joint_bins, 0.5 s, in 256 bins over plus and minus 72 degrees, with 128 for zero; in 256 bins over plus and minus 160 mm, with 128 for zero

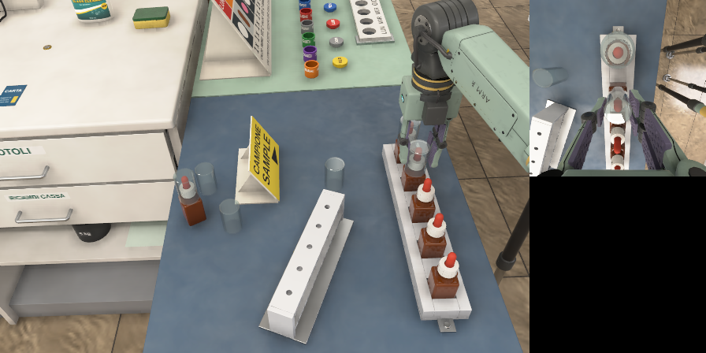R joints -77 105 53 140 52 100 19, 467 5 108, 0 0 -100, -100 1 0, 35. Torso joints 618. Base. Camera 697 639 715, 5 -70 -71, -100 1 -8

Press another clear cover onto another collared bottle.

128 129 126 127 126 129 128 55 128 128 128 128
